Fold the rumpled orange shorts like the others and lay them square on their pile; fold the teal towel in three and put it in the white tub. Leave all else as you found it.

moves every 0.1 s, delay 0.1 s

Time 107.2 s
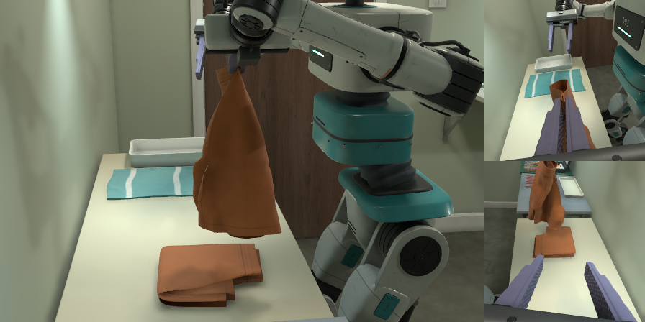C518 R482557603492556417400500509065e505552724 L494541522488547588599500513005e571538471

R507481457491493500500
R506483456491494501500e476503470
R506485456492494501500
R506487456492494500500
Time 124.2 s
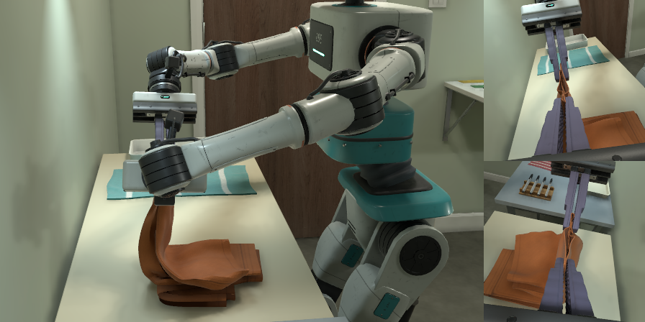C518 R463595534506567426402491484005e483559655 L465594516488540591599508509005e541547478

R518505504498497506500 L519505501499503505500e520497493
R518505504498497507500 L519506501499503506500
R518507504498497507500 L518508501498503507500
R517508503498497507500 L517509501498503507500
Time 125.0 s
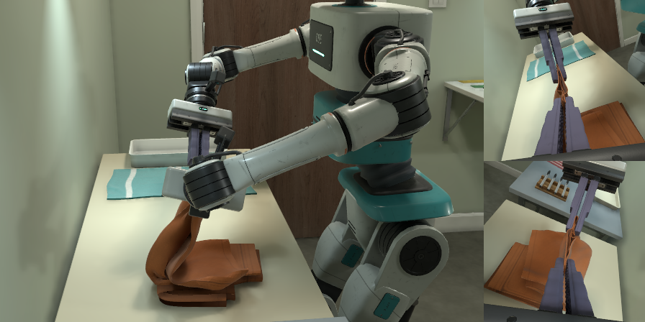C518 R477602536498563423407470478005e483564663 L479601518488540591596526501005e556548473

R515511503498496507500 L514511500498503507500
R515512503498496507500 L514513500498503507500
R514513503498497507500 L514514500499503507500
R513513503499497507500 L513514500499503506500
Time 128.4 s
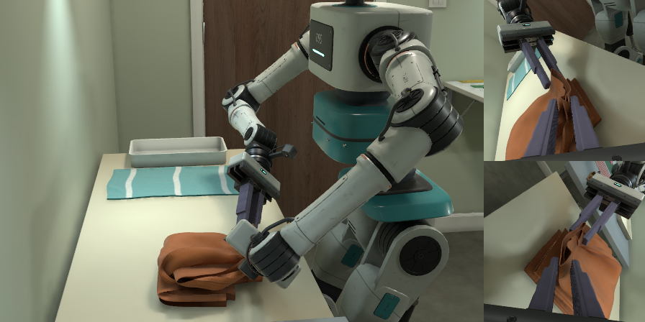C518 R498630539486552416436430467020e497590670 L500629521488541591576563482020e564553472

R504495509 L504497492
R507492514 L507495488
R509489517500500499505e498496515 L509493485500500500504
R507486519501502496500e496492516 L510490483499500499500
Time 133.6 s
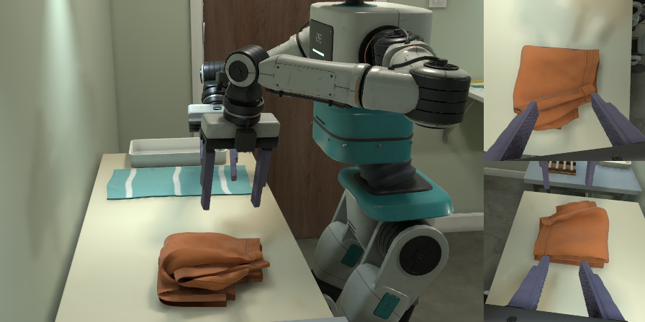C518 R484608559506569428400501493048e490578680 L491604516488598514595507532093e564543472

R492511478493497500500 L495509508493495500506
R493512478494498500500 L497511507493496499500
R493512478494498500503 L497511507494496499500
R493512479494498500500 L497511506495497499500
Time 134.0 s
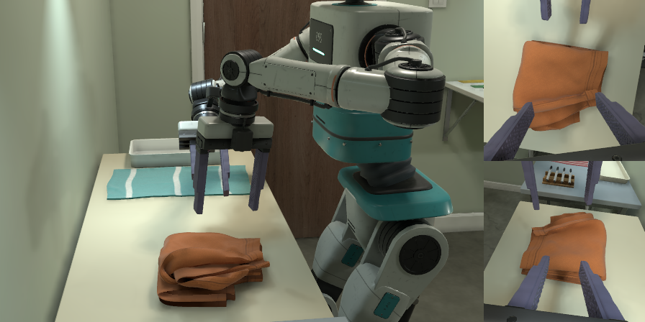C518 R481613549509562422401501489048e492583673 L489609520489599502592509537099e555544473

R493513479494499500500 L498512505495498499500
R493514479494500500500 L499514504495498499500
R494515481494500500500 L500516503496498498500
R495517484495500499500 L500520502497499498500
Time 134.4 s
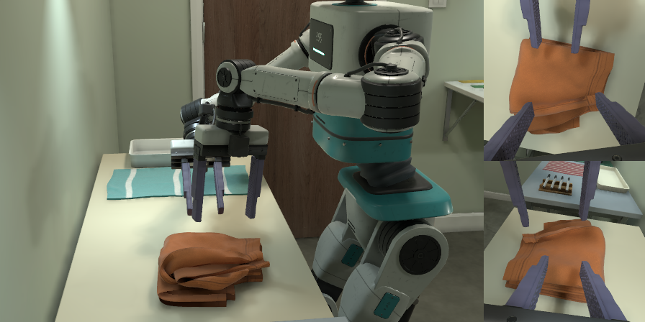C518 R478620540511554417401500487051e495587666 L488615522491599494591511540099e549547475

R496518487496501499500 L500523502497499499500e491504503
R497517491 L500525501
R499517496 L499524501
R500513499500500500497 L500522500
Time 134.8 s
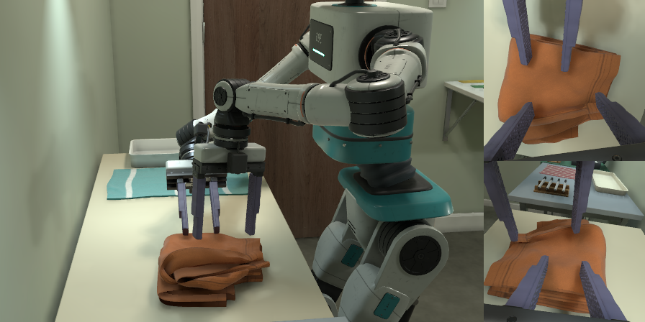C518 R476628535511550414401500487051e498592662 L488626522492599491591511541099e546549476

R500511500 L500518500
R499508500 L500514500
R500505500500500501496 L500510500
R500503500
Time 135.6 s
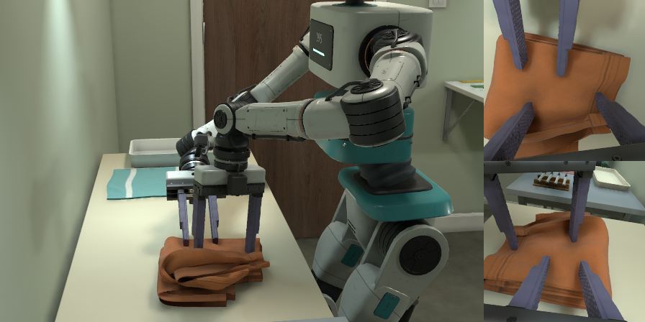C518 R476632534511550414401499487050e499593661 L488633522492599491591511541099e546552477

hold
hold
R500504500 L501501497
R500505500 L501501493
L502501489500499500500
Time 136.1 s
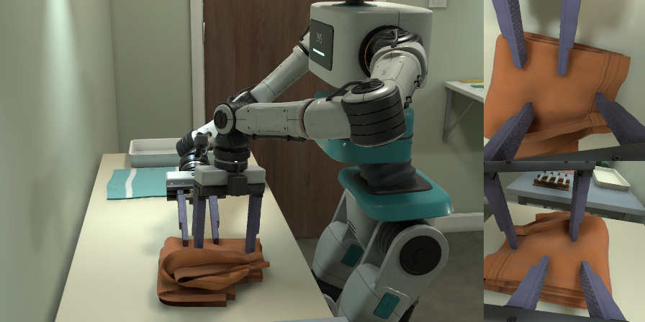C518 R476632534511550414401499487050e500593661 L488633521492599491591511541099e547551476

L503501486500498500500
L503501484500498500500
L503501484500498500500
L503501484499497500500
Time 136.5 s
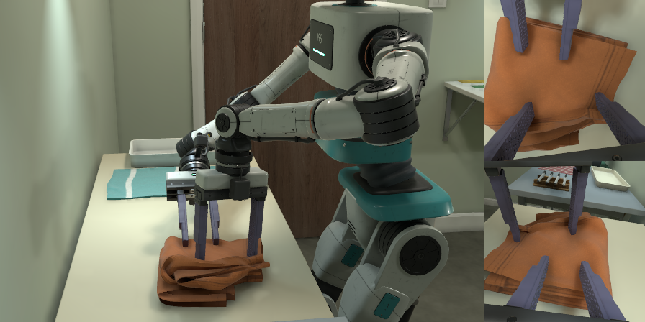C518 R476632534511550414401499487050e500593661 L489633515493599492589510544099e551550475

L503501485499497500500
L503501485500497500500
L503501485500498501500
L504501484500498501500
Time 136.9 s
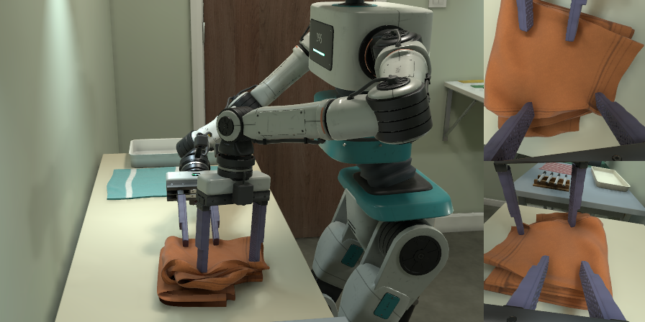C518 R476632534511550414401500487050e500593661 L491633509493599492587511548099e556549473

L504500485500498500500
L503499485500498500500
L502498486501499500500
L502495488
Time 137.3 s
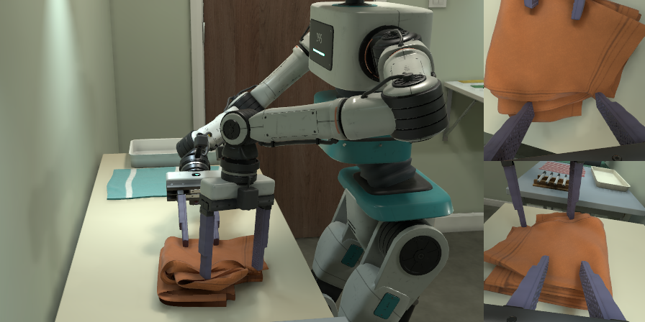C518 R476632534511550414401499487050e500593661 L492632502493599493586510551099e561548472

L501491490501501500500
L501489493502501501500
L501488494502500501500
L500487496503500500500
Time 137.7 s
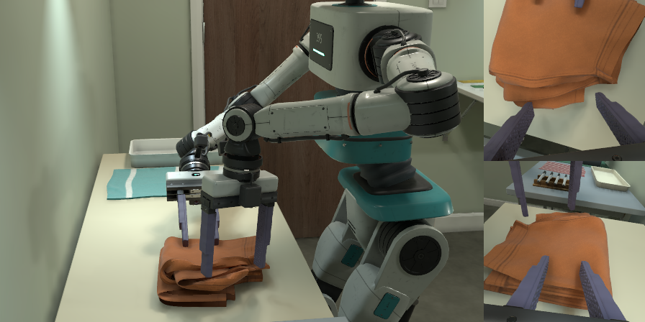C518 R476632534511550414401499487050e500593661 L493627499492600495586510550099e565546472

L500487497503501500500
L500487497503501500500
L500487498503502500500
L500486498504502500500
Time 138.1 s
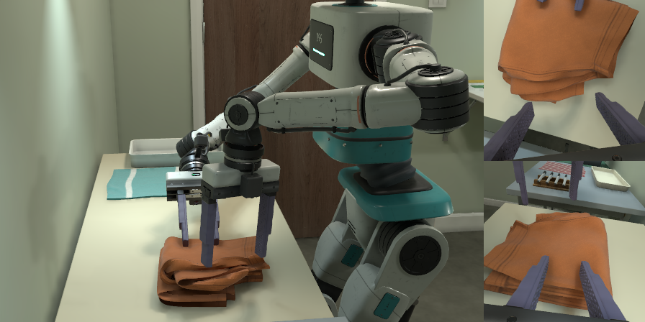C518 R476632534511550414401499487050e500593661 L493621498492600500587507549099e568545471

L500486499504502500500
L500490500503502500500
L499493500502502501500
L499496499
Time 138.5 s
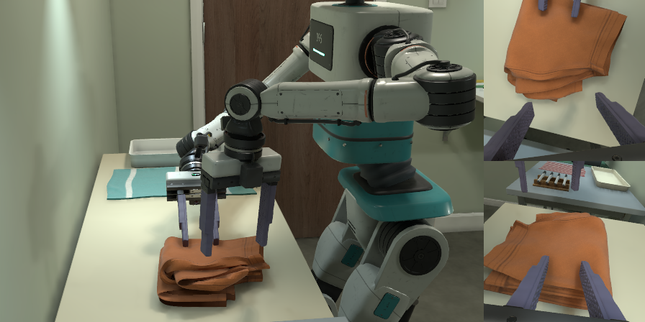C518 R476632534511550414401499487050e500593661 L493616498491599505588506546099e570544471

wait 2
L500501500
hold
R500502501
R500498502
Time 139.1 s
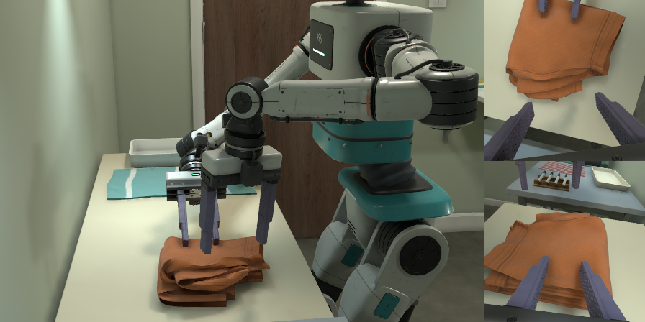C518 R476632534511550414401499487050e500593661 L493616498491599505588506546099e570544471

R500493503502500500500
R499486503503500500500
R499480504503500500500
R499478505504500501500
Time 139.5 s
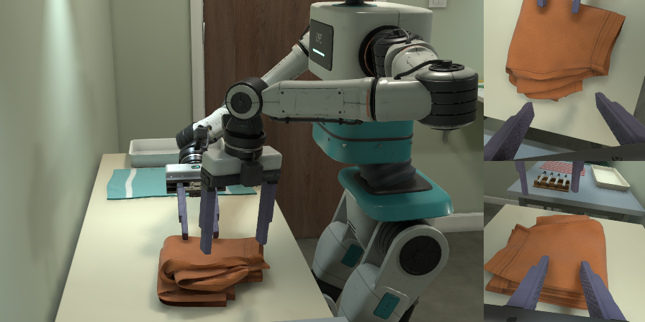C518 R476626536511553416401500487050e496589663 L493616498491599505588506546099e570544471

R499478506506500501500
R499478507508500501500
R499480508510500501500
R499482508510500501500
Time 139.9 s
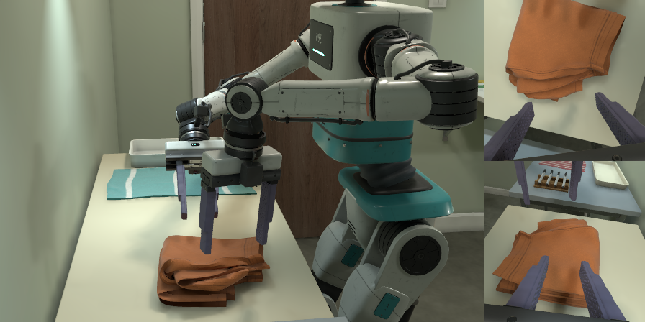C518 R475617539509563423401500488050e490580663 L493616498491599505588506546099e570544471

R500485507509500501500
R500489505507499501500
R500493503505499501500
R500498501502500500500
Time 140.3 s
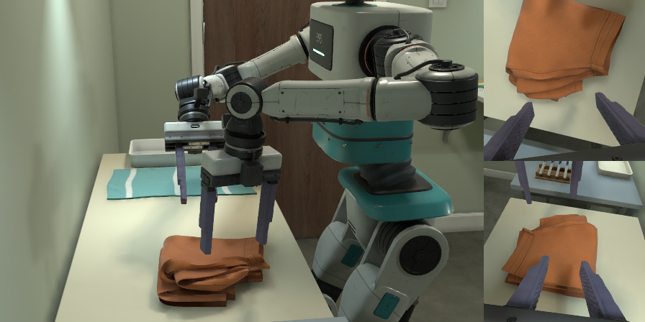C518 R475611542509571430401499487050e487573661 L493616498491599505588506546099e570544471

hold
R500500500
hold
hold
R501499508502500500500 L497500502500501499500
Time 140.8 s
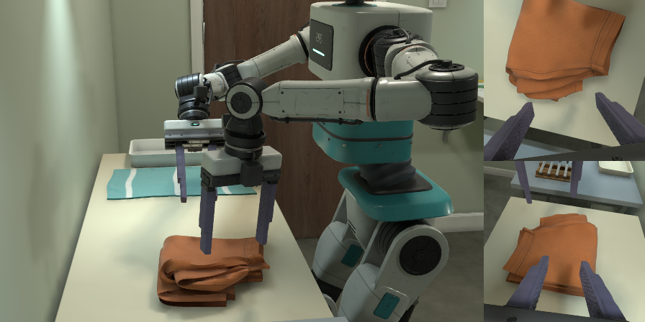C518 R475611541509571430401500487050e487573661 L493616498491599505588506546099e570544471

R501499517505500501500 L494500505
R502498526508500501500 L491500509499502499500
R503497534510501501500 L490500511498504499500
R504497540512501501500 L488500511497504499500
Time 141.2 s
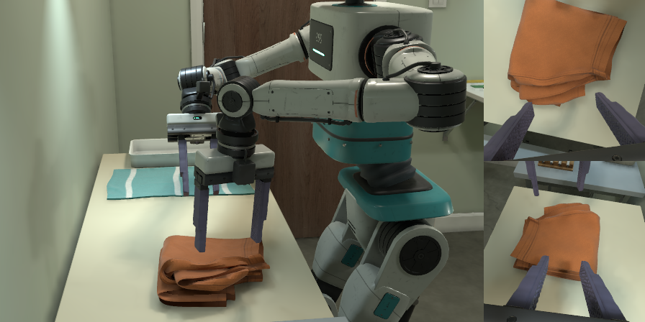C518 R476610552507578438401500488050e485569667 L489616501493600504590505543099e564545472

R504497544512500501500 L488500511498503499500
R504497545512499501500 L488500511498503499500
R505497546512499501500 L488500511498504499497e479499504
R505498546511499501500 L488501512498504499500
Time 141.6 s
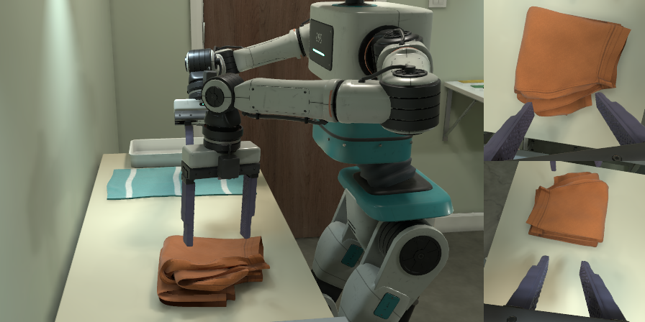C518 R478609572505588453401499488050e483563678 L484616506495600501593504538099e555545473

R505500546510498501500 L488501512498503499500
R505500546510498501500 L488502511499502499500
R506500546510498501500 L489504510499502499500
R506500545509497501500 L492510507
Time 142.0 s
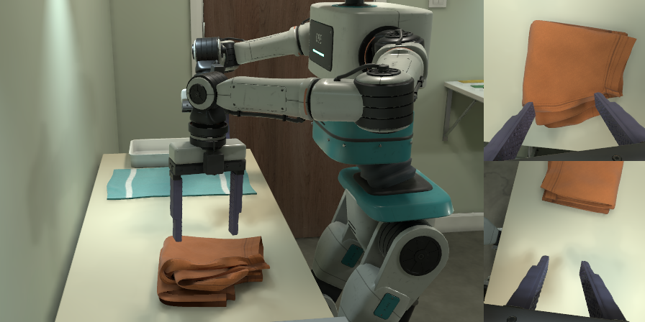C518 R481608593504594466401499486050e485559689 L479617511497600499594503534096e547546476

R506501545508497500497 L496515504
R506501545508498500500 L498517501
R507500544508497501500 L499517501
R506500541507497501500 L499517500
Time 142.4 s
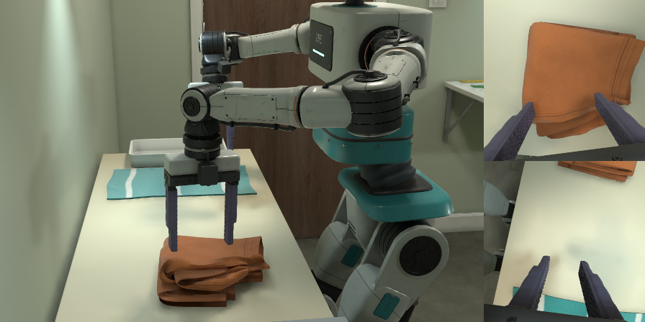C518 R484609612503597477402499482047e489556702 L477624512497600499594503534096e545549477

R505500536505498500500 L500517498
R505500528504498500500 L501516496
R503500520503498500500 L502515494
R501500510 L502511493
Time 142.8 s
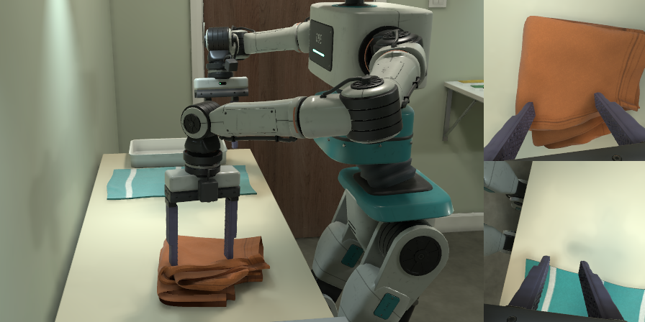C518 R486608626503598483402500479047e493554711 L478632510497600499594503534096e545551477

L503507494
L502504497
L501503499
R500500500
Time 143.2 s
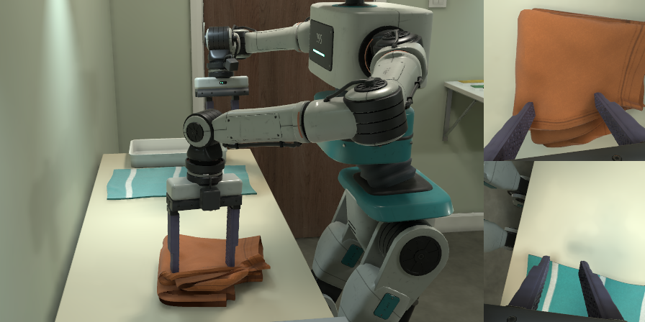C518 R486609626504598483402500479047e494554711 L478633509496600499594504534096e546551476

hold
L501501499
L501498499
L501493499500500499497
L501487499
L500482499500500499493
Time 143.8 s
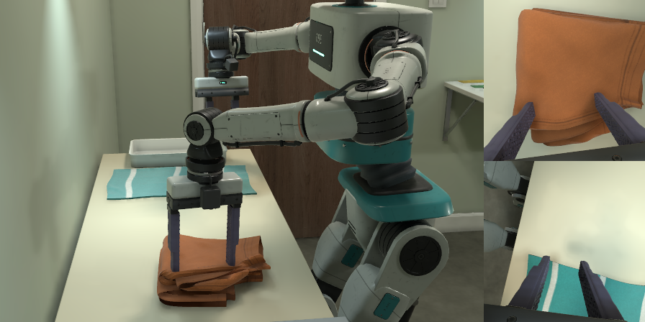C518 R486609626504599483402500479047e494554711 L479631509497600499594503534096e547550476

L500479499
L500477500501501499490
L502477502503502499500
L505478503504502500491
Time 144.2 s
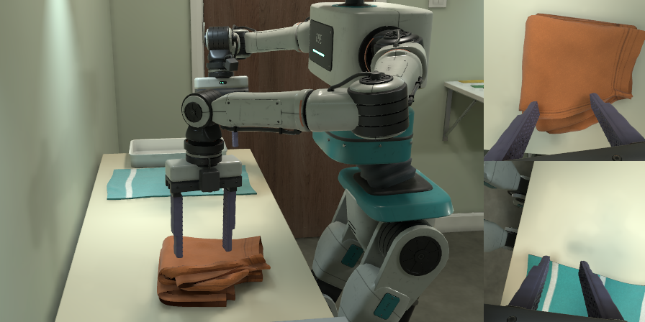C518 R486608626504599483402500479047e494554711 L479622509498600500595502533082e548548475

L508479505505504501500
L509479507507505501492
L509481507507505501500
L509485507507505501495
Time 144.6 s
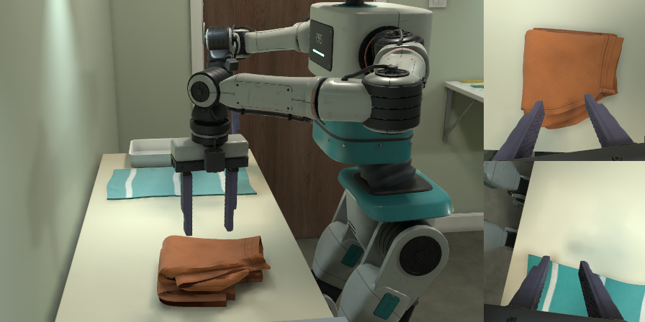C518 R486608626504598483402500479047e494554711 L482612511496600509596501527065e554545474

L508488506506504501500
L506492504504503501500
L503496502
hold
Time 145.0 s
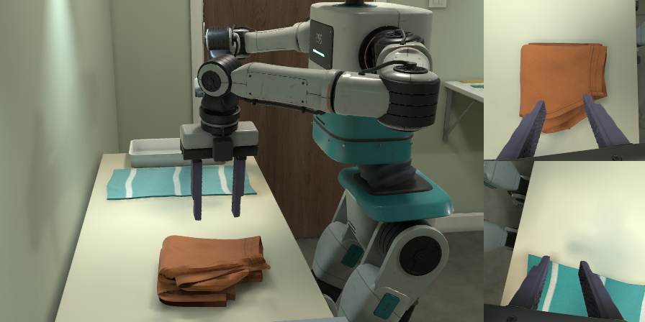C518 R486608626504598483402500479047e494554711 L485607514495598517598501521060e557544473

hold
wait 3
L499500500
hold
hold
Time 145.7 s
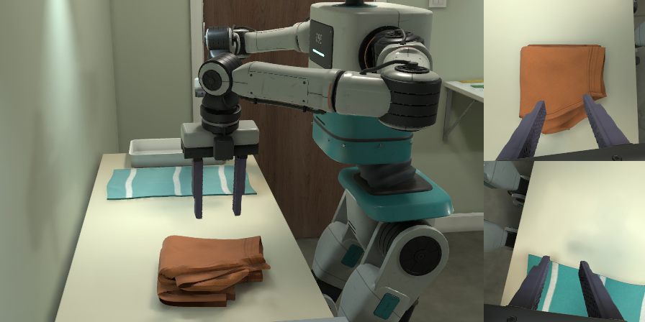C518 R486608626504599483402500479047e494554711 L485607514496598517598501522060e557544473

hold
B500500495
B500500481
B500500464
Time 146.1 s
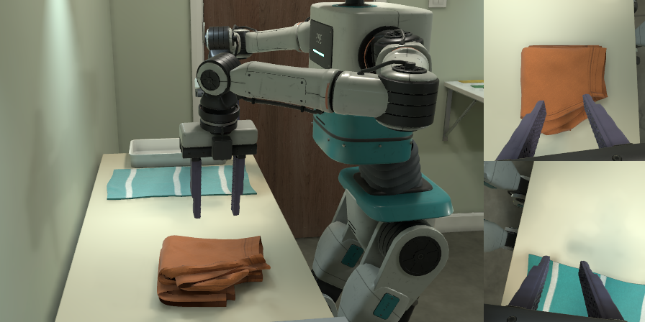C518 R486608628503599483402500481047e496554713 L483607516496598517598501519060e554544473

L499500501 B500500451
R500500501 L499500501 B500500448
B500500454
B500500467
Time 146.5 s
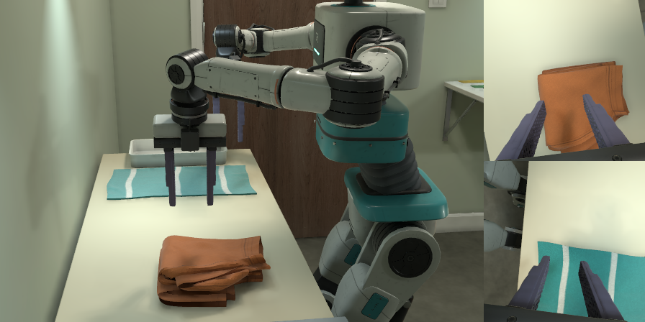C518 R490608642501598483400500496047e512554724 L470607531499599517600500504060e533545478

B500500486
R500500499 L501500499
L501500498501500500500
hold
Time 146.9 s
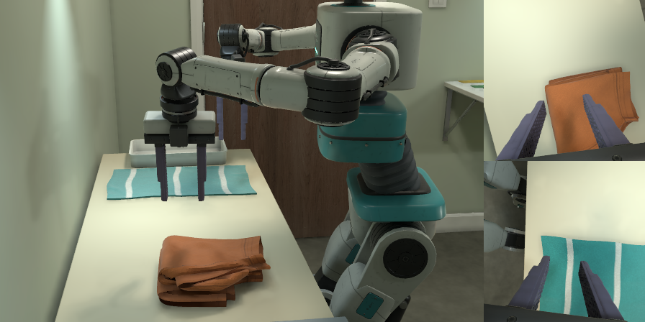C518 R491608644500598483400500498047e515554725 L468607533499598518600500502060e531544479

hold
hold
hold
R500500505500499500500 L502500507
R501501511 L505500516500499500495
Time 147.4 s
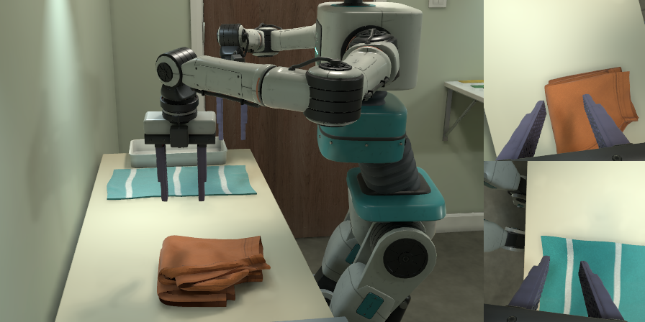C518 R491608644500599483400500498047e516554726 L468607534499598518600500502060e530545479

R501502517501498499500 L508500525500498500500
R501503522501497498497 L510501532499497501492
R501504525501497499500 L511502537499496501500
R501504526501497499500 L512502541500497500496
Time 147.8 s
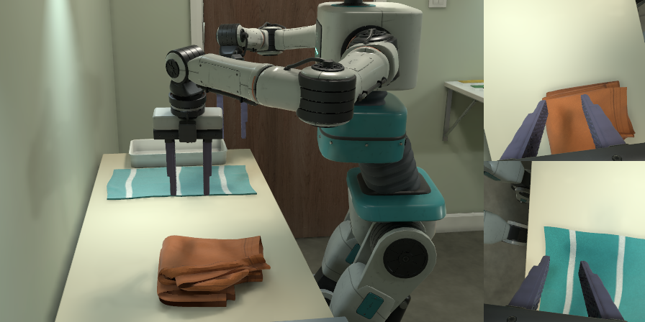C518 R491609652502599484400502494045e522554732 L472608546498599517600502506052e525545482

R502504526502496499500 L513502542500497500500
R502505525502497499500 L514503542500497500497
R502506524501497499500 L514503542500498500500e473501519
R502506523 L514504542500498501500
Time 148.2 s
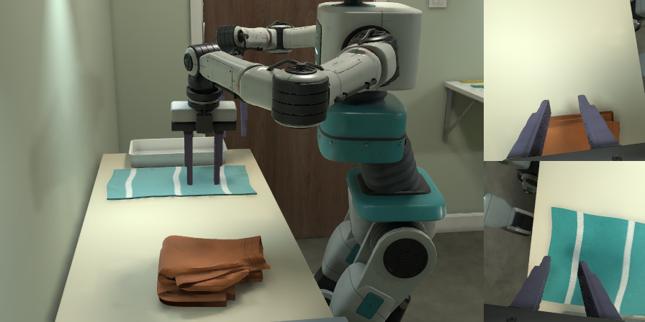C518 R492612664504599486401503490044e530553737 L478609564497599516599502510045e514547489

R502506521501498500500 L514504542500498501500
R502505519501498500497 L514504542500498500497
R503506517 L514504541500499500500
R503507516 L514505541500500501500
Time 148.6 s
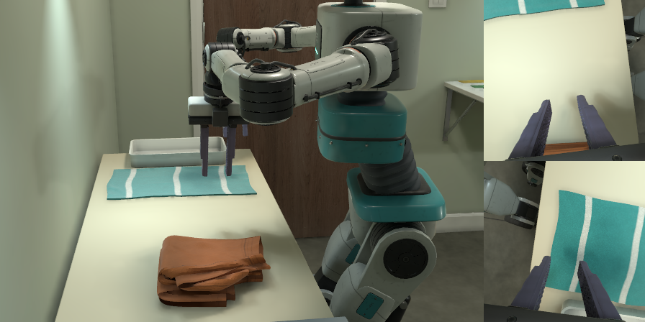C518 R493614673505599487401503487044e537553741 L484611583495599515599503513042e501549502

R503507515 L514506542500500501500
R503507514500500501500 L514508542500500501500
R503508514500500502500 L514509541
R504508513500500502500 L514510540500500501497e482504542
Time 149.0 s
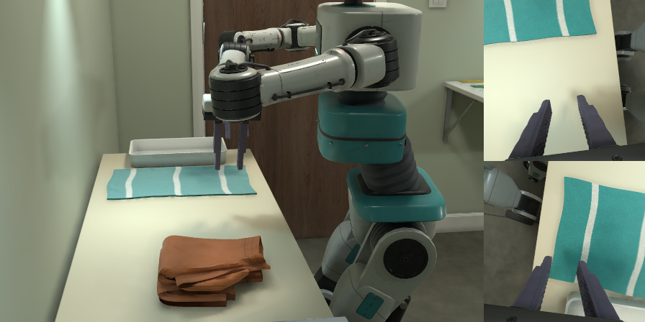C518 R494617679504599487401502487041e544552744 L491614602494599514599504513042e491552520

R503508512500501502500 L514511540
R503509511500501502497 L514512540500500501500
R504510510500500503500 L514514539
R503510509499500504500 L514514539
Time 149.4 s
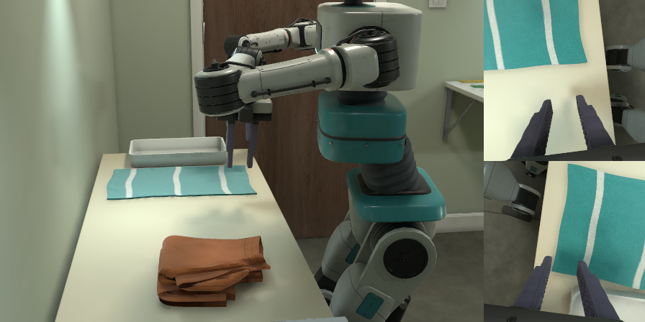C518 R496621684501599486401499487041e550551746 L497619620493599513599506514039e485555540

R503509507499500503500 L513513536500500501500
R503508505500501503500 L512512531
R503506503500501502500 L509510524
R502504502499500502500 L506507517
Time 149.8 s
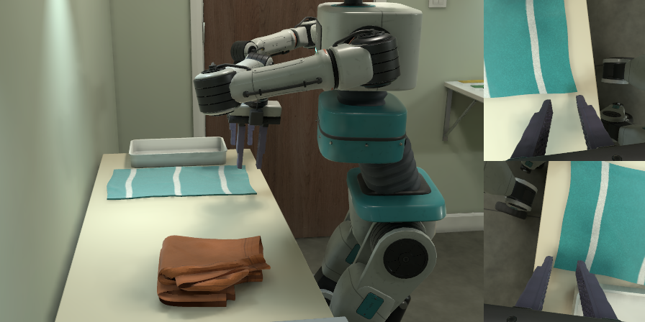C518 R497625687496599486401494488038e556550747 L503625634492599512599506514039e485559556

L503503509
R500501501500500500500
L500500500
hold
